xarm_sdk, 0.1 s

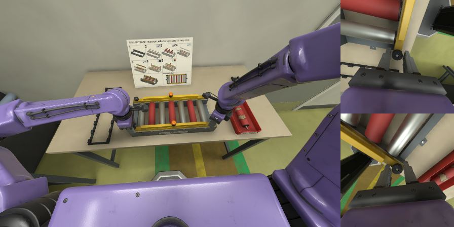R 382 -243 98, 0 0 -100, 74 -67 0, 35. L 379 167 99, 0 0 -100, -100 -2 0, 35. Base. Head -4 57. Camera 120 -4 612, 54 -4 -84, -6 -100 0
right.set_servo_cartesian([381.8, -243.1, 98.5, 179.9, 0.0, 48.1])
right.set_gripper_position(318)
left.set_servo_cartesian([379.0, 167.1, 98.9, 180.0, 0.1, -89.1])
left.set_gripper_position(314)
base.move(0.0, 0.0, 0.0)
head.move(-3.7, 57.3)

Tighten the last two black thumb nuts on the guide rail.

right.set_servo_cartesian([381.9, -243.1, 98.4, 179.9, 0.0, 59.1])
left.set_servo_cartesian([379.0, 166.2, 98.8, 180.0, 0.1, -78.1])
left.set_gripper_position(369)
